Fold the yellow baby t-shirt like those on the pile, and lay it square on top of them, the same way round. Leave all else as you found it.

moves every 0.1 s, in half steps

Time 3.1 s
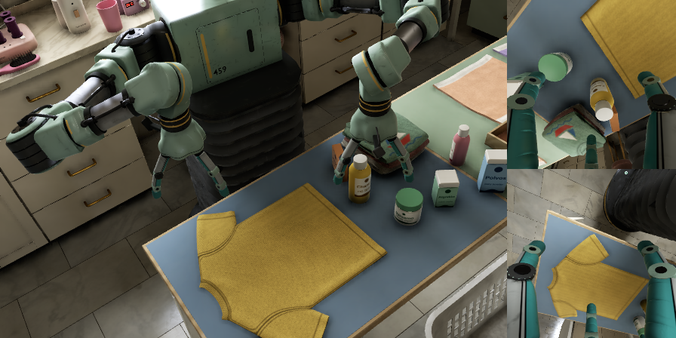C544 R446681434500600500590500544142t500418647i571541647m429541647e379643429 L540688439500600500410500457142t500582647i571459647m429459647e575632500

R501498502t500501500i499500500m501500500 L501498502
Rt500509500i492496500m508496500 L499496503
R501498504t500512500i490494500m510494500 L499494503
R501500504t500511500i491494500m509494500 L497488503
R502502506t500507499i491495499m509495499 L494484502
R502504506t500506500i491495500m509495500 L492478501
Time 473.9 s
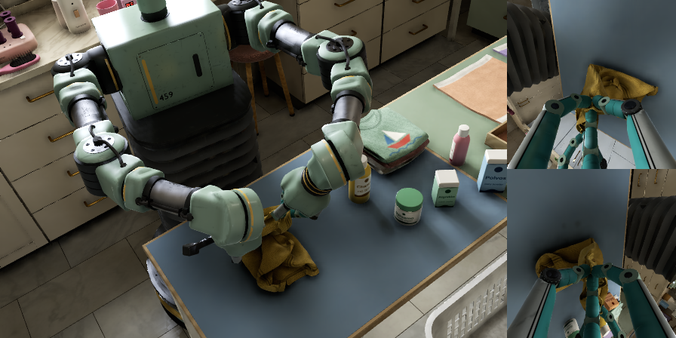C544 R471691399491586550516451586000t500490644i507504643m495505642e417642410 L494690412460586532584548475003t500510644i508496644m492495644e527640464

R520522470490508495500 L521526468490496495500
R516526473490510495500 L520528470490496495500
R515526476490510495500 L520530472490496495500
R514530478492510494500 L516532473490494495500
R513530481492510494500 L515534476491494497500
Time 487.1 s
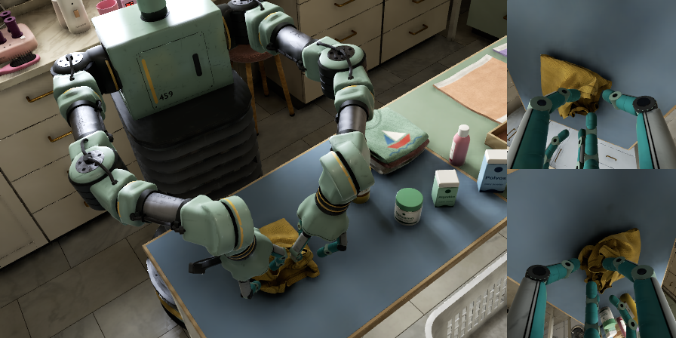C544 R478699386512595529528469591038t500473647i524513646m477513646e411649407 L503700398470595508592531475038t500527647i523486647m477486647e528644464

R491476524497502486500t500512500i490494500m510494500 L487474519487498506500t500488500i489506500m511506500
R489480529497502486500t500502499i497498499m503498499 L485478524485498507500t500496499i495503498m505503498
R488482534497504484500t500509496i488493494m511494494 L482480527486498509500t500490496i486508493m514508493
R489488535497504484500t500502499i498499499m502499499 L480488528486498509500t500496499i495503498m505503498
R489492535497504484500t500509497i490494496m510494496 L478492528488498508500t500490496i488507494m512507494
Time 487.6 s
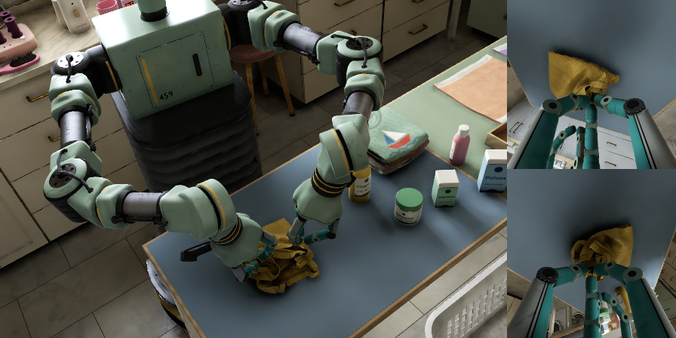C544 R477695391522594526526468591009t500487644i511506644m489506644e400652404 L500696402465594499590533473004t500512644i508495643m492495643e537645471

R491496535497502484500t500513494i485491491m516491491 L478496528487498506500t500486492i484510489m516510489
R491498537499502484500t500517491i480488486m521488486 L478496528487498506500t500501501i501499501m499500501
R491498537499502484500t500496503i504503503m496502503e461544498 L478498528487496506500t500506504i507495505m493495505
R491498537497502484500t500495503i504503503m496503503 L475498527486496509500
R491498537497502486500t500494503i507504504m493504504 L475500527486498509500
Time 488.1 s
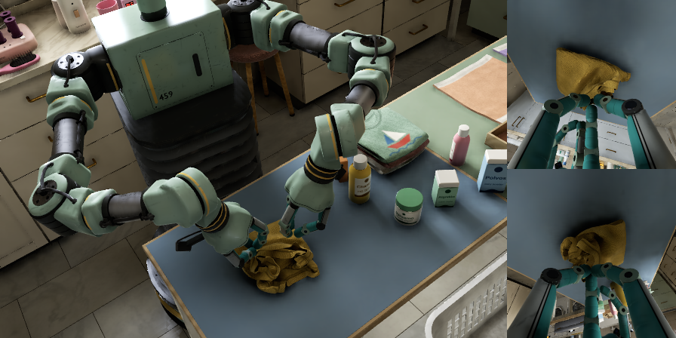C544 R476695398533591524524467591003t500489645i508504643m492504644e391660403 L495696406461592490589535472009t500513646i511494646m489494646e544649478

R491500535497502486500t500496502i504503503m495503503 L477500527486498509500
R491504537497502486500 L477502527487498506500e518536521
R491506537498502488500 L477504527489498506500e515532518
R492510539 L475510527
R493512536 L477512527
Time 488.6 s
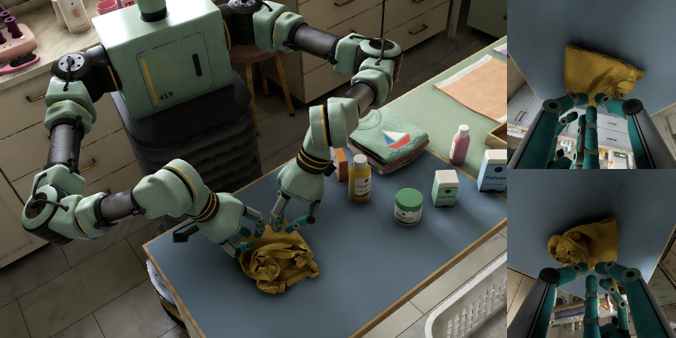C544 R474696404541589522523467592013t500485647i512507646m488507647e384667403 L491697411457588481588536470013t500514647i513493647m488493647e549655483

R495516529 L480516522
R497518522 L484518516
R499520515 L491520509
R501520508 L493520504
R501522504 L496520501
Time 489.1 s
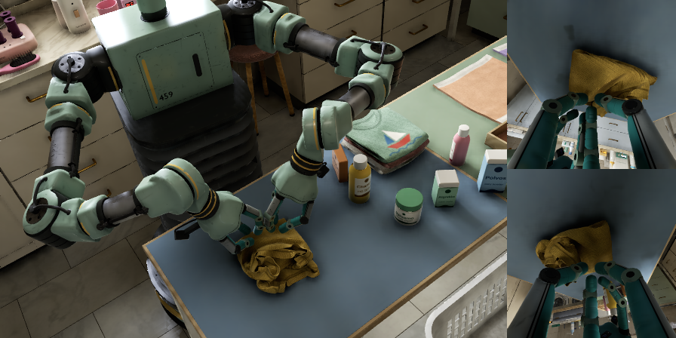C544 R474700408541588522523467592013t500485647i513507646m488507647e383670404 L488701414457588481588537470013t500514647i513493647m488493647e549658485

R501520502 L498520501
R500518500 L498516501
R502512499m499501500 L499512498m499499500
R504510492 L502508493
R506508487 L506508487
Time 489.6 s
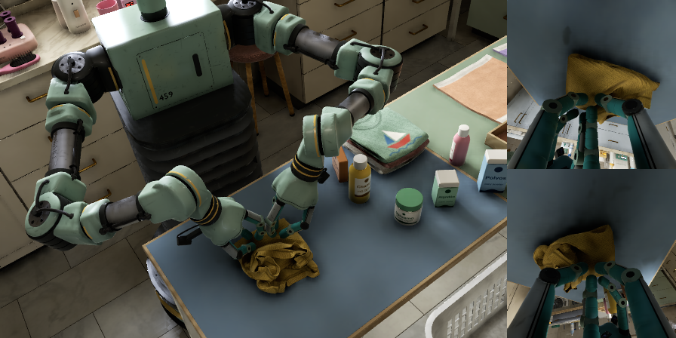C544 R474704408541588522523467591012t500485647i513507646m488507646e383672404 L488705413457588481588537470012t500514647i513493647m488493646e549660484

R510508480m498501501 L509506482m499499500
R511506477m498501501 L511506477
R513504475 L513506475
R510504473 L515506474
R510504473m498501501 L515506476m499498501
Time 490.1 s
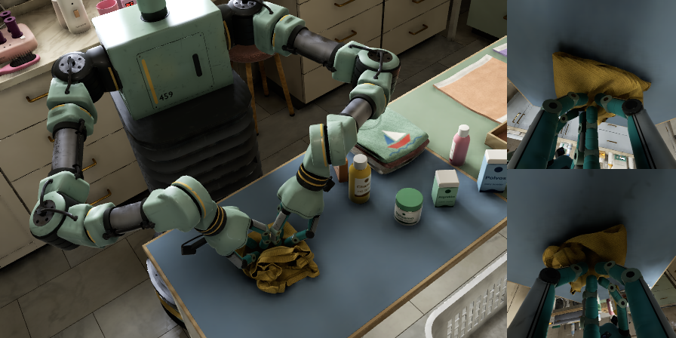C544 R476706403541588522522466591013t500485647i513507646m488507646e385672404 L490707408457588481588537470012t500514647i513493647m488494646e547661482

R509504472 L518506477
R508504472m499500500 L518506477
R508506472m500499500 L520506478
R504508473m501499500 L520508478m500501500
R502508474 L521508480
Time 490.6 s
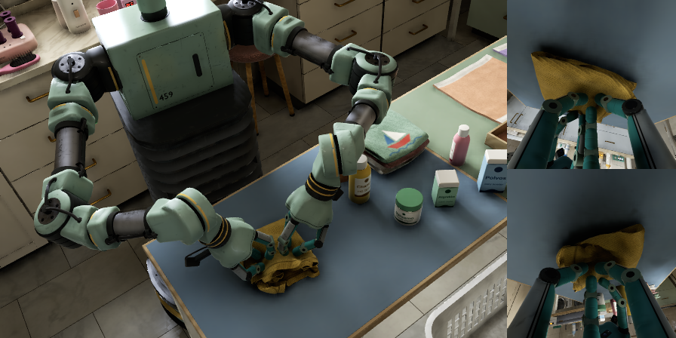C544 R478707397541588522522466591014t500485647i512507646m487507647e388671404 L494709404457588481588537470013t500514647i513493647m487492647e545661480

R501508477 L519508481
R499508479 L516508484
R499508484 L513508487
R499510485 L512510492
R499508492 L509508495
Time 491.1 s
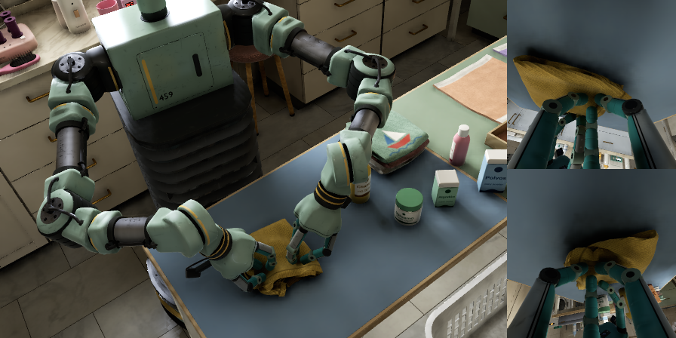C544 R479710393541588522522466592013t500485647i512507646m487507647e389671404 L498711400457588481588537470013t500514647i513493647m487493647e544661479

R498508494 L506508498
R497504499
hold
hold
Lt500501500
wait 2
Lt500501500
L498498501
R500498500 L500498500
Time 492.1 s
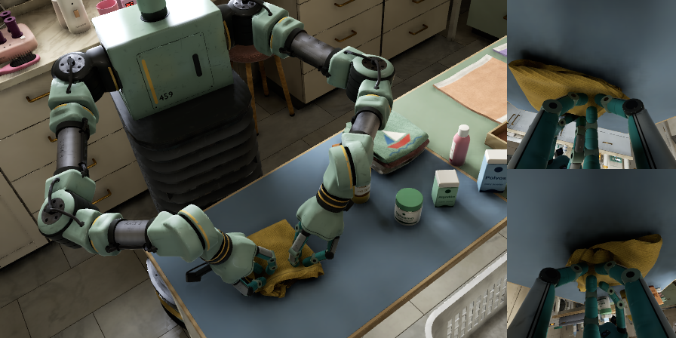C544 R478711392541588522523467592013t500485647i512507646m487507647e389671404 L499712399457588481588537470013t500514646i513493647m487493647e544662478

Lt500501500
hold
R500496500
hold
Lt500501501
R499498503
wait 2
R499494503 L499494503
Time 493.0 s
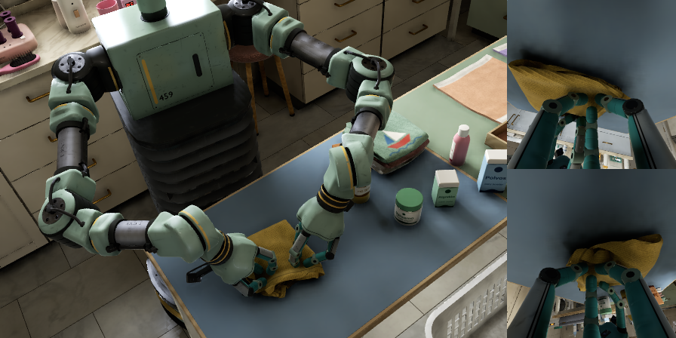C544 R479711391541588522523467592013t500485647i512507646m487507647e390671404 L499712399457588481588537470013t500515647i513493647m487493647e544662478

R498490501 L499490503
R498482501 L501484502502500499500
R499478498501498504500t500496500i504502500m497502500 L501480502504500499500t500505500i503498500m497498500
R499476498501498510500t500488500i511506500m489506500 L502476499511502494500t500513500i511494500m490494500
R501474496504496518500t500485500i513507500m487508500 L502476499516504490500t500514500i513493500m487492500
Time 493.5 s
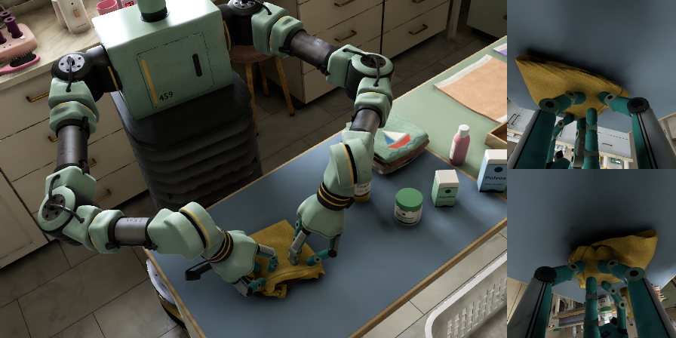C544 R479708391539589523523467591027t500478647i518511646m482510647e391669404 L499709399458589484588536471027t500523647i518489647m482490647e543660477

R501476496504496524500 L504476499520504489500m490494500
R500476494504496526500t500495500 L504478499521504489500
R499480492504496526500 L506478498523504488500
R497480491504496526500 L508478497523504486500
R496480489504496526500 L509480497523504486500
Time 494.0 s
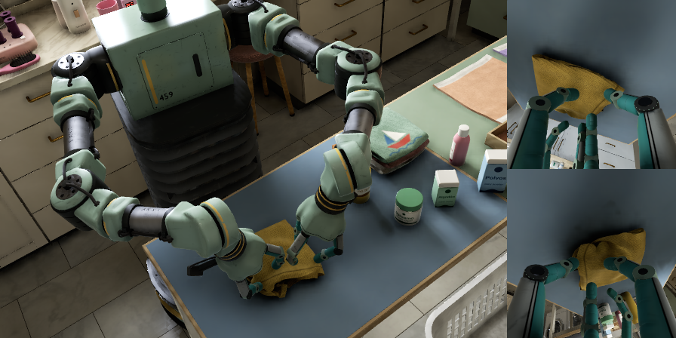C544 R478705389522594527526468591044t500470647i526515646m474515647e401658404 L501706399465594500590534473044t500530647i526485647m474485647e535651470

R496482487504496526500 L511482496521504489500
R497484486505496521500 L510484499518504490500
R497488491503498516500 L508486499515502493500
R498490494501498510500 L504490501509502495500
hold
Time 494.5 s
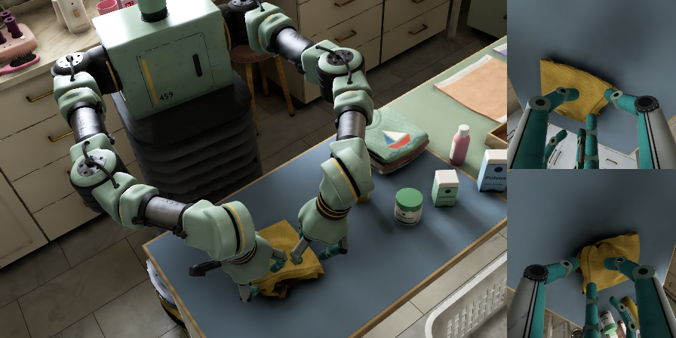C544 R478702386509595530528469591044t500470647i526515646m474515647e412650408 L503703398470595511592531475044t500530647i526485647m474485647e526646463

hold
hold
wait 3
R496498506 L497498505
hold
L498498507
